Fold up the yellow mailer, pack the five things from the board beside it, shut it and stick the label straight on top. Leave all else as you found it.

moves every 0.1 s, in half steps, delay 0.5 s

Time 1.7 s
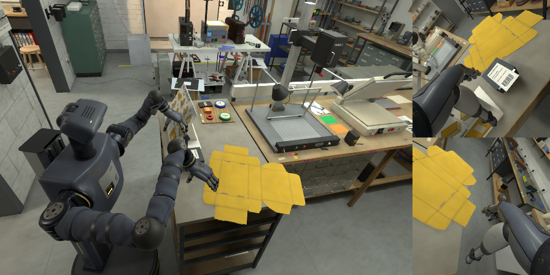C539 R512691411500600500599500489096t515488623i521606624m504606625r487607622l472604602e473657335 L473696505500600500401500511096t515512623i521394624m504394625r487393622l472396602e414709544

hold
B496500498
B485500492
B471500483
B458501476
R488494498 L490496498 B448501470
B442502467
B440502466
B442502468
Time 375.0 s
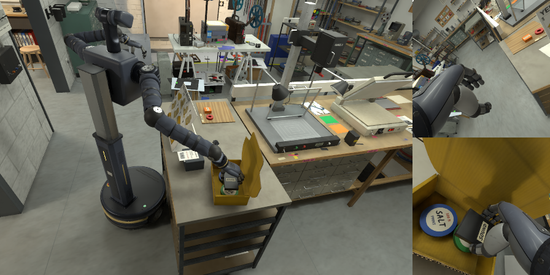C539 R550721444500600500600500505064t515508624i520587625m504587625r487587622l473582609e456646464 L389662679516599506407517467043t515483624i521424625m504424625r487424621l472421610e280634659

R504526498
R502524498
R500524500
R500526500t501535493
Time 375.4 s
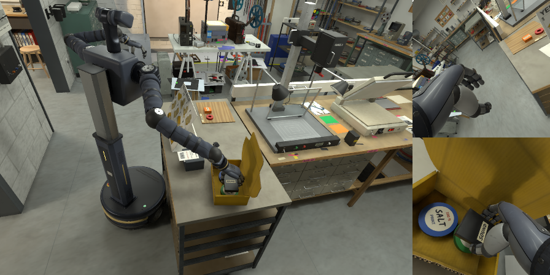C539 R551726444500600500600500505064t515508624i521587625m504587625r487587622l473582609e457649465 L389662679516599506407517467043t515483624i521424625m504424625r487424621l472421610e280634659

R500526500e510514508
R500520500
R500514500
hold
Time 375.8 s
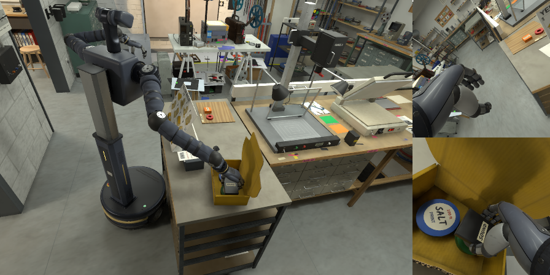C539 R552731444500600500600500505064t515508624i521587625m504587625r487587622l473582609e459654466 L389662679516599506407517467043t515483624i521424625m504424625r487424621l472421610e280634659

hold
hold
hold
Rt500523497i500487499m501493499r500497500
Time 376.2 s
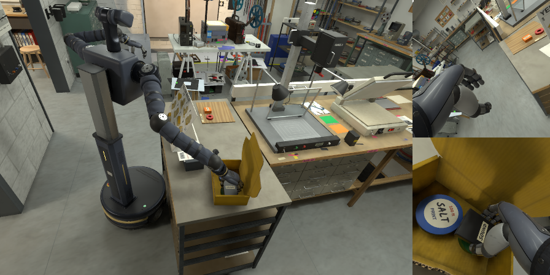C539 R552736444500600500600500505064t515508624i521587625m504587625r487587622l473582609e460657468 L389662679516599506407517467043t515483624i521424625m504424625r487424621l472421610e280634659

Rt500505500i500497500m500498500r500499500
Rt500499500i500501500m500501500r500501500l500501500
Rt500498500i500503500m500503500r500503500l500503500
Rt500498500i500504500m500504500r500504500
Rt500495500i500505500m500505500r500506500l500506500
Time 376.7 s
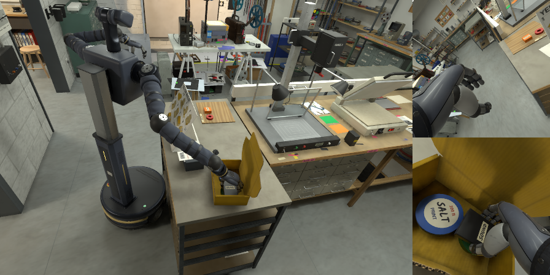C539 R552736444500600500600500505064t515508624i521587625m504587625r487587622l473582609e460657468 L389662679516599506407517467043t515483624i521424625m504424625r487424621l472421610e280634659

Rt500491500i500507500m500507500r500508500l500509498
Rt500494500i500504500m500504500r500504500
Ri500501500m500501500l500506498
Rl499505498
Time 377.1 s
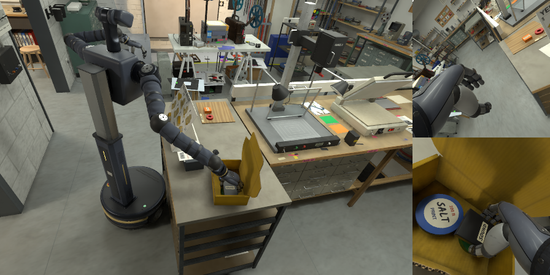C539 R552736444500600500600500505070t515505624i521590625m504590625r487590622l473585609e460657468 L389662679516599506407517467043t515483624i521424625m504424625r487424621l472421610e280634659

Rt500501500
hold
hold
R500486500
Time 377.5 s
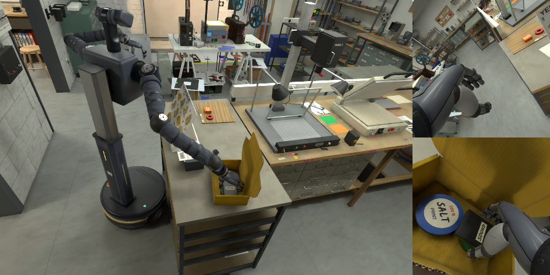C539 R552736444500600500600500505083t515497624i521595625m504596625r487596622l473594607e460657468 L389662679516599506407517467043t515483624i521424625m504424625r487424621l472421610e280634659

R498470500
R498454500
R496444502
R490438510
R485438522r501499500
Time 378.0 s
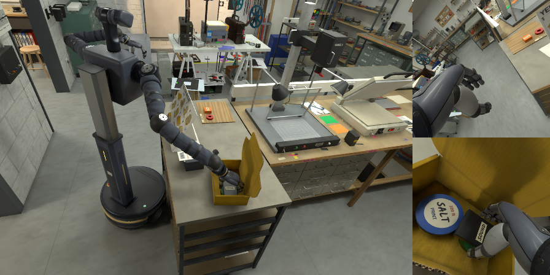C539 R552735444500600500600500505082t515498624i521595625m504595625r487596622l472596606e460656467 L389662679516599506407517467043t515483624i521424625m504424625r487424621l472421610e280634659

R483448540e476434487
R481462554t500502500i500499500l500499500
R483468562t500501500m500499500
R484472566t500502500
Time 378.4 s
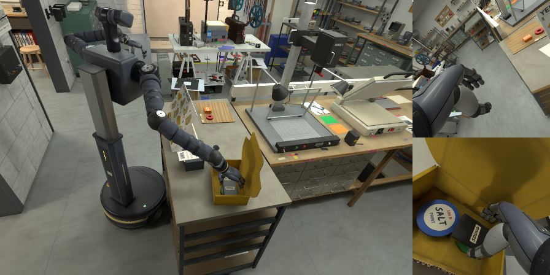C539 R551724445500600500600500504082t515498624i521595625m504595625r487596622l472596606e456647464 L389662679516599506407517467043t515483624i521424625m504424625r487424621l472421610e280634659

R486478570t499500500l500498501
R488486572500498500500
R492492574500496500500t500499500e537426523
R496496574r500499500l500500501
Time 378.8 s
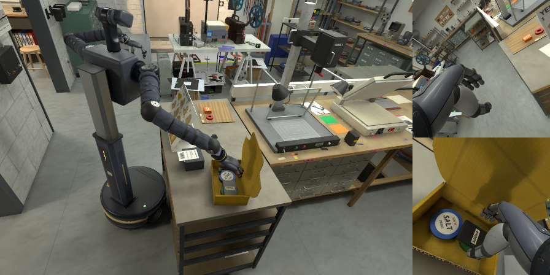C539 R547715454500600500600500504081t515499624i521595625m504595625r488595622l473596606e452632462 L389662679516599506407517467043t515483624i521424625m504424625r487424621l472421610e280633659

R498498566502498502500l500501500e557432539
R497500558502498502500t500501500l500501500e531468523
R497498554502498500500
R495496560502498500500
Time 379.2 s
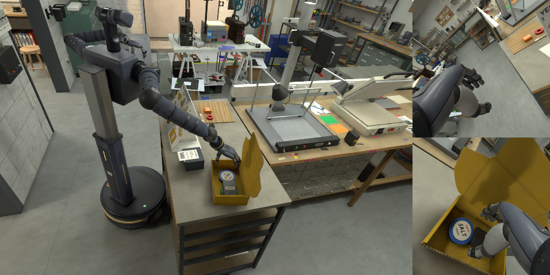C539 R544711469500600499600500505080t515500624i521594625m504594625r488595622l473594607e456616466 L389662679516599506407517467043t515483624i521424625m504424625r487424621l472421610e280634659

R496494566t500502500i500499500
R496494572500498500500t500501500m500499500
R498494576500496500500t500499500
R498494578500494500500t500499500
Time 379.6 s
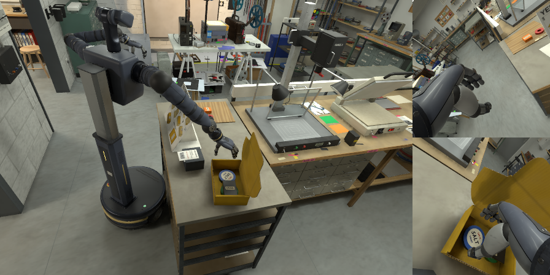C539 R544710483499600499600501508080t515500624i521594625m504594625r488595622l473594607e462608470 L389663679516599505407517467043t515483624i521424625m504424625r487424621l472421610e280634659

R496494576500492500500r500499500
R496494574500488500500
R496496574500486500500
R498496576500486500500
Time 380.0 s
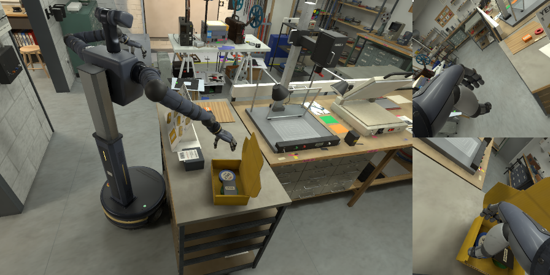C539 R543709499500600500600500510078t515501624i521594625m504594625r488595622l473594607e459616466 L389662679516599506407517467043t515483624i521424625m504424625r487424621l472421610e280634659

R500496576500486500500t500502500i500499500
R500496576500486500500t500501500m500499500
R498496578500486500500
R498496576500486500500
